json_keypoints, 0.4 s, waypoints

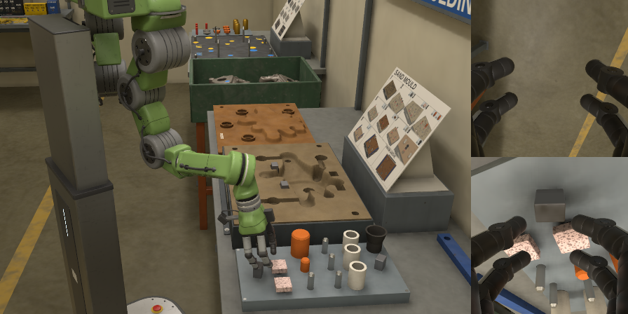R 178 -519 95, 17 -20 -96, 74 68 0, 39, tips 18 -28 147, 18 27 147, -18 27 146, -18 -27 146. L 201 560 196, 0 0 -100, -95 32 0, 63, tips 18 39 147, 18 -39 147, -18 -39 147, -18 39 146. Base. Camera -475 -1366 891, 50 75 -43, 83 -56 0
{"right": {"points": [156.7, -495.7, 210.3, 155.9, -539.2, 94.6, 199.4, -499.4, 94.4], "thumb": [18.5, -27.5, 146.7], "index": [18.4, 27.5, 146.8], "middle": [-18.4, 27.4, 146.5], "ring": [-18.4, -26.9, 146.3]}, "left": {"points": [200.8, 559.9, 315.7, 161.8, 573.4, 195.7, 240.2, 547.1, 195.7], "thumb": [18.4, 39.4, 146.6], "index": [18.4, -39.3, 146.5], "middle": [-18.4, -39.3, 146.5], "ring": [-18.4, 39.3, 146.5]}, "base": [0.0, 0.0, 0.000]}

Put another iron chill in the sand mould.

{"right": {"points": [157.9, -496.3, 188.9, 157.9, -539.8, 73.2, 201.7, -499.8, 73.4], "thumb": [18.5, -27.8, 146.4], "index": [18.4, 27.7, 146.9], "middle": [-18.4, 27.1, 146.5], "ring": [-18.4, -26.6, 146.2]}, "left": {"points": [200.6, 560.1, 315.6, 161.6, 573.6, 195.6, 239.9, 547.3, 195.7], "thumb": [18.4, 38.8, 146.6], "index": [18.4, -39.6, 146.5], "middle": [-18.4, -39.2, 146.6], "ring": [-18.4, 39.2, 146.6]}, "base": [-0.1, 0.0, 0.000]}
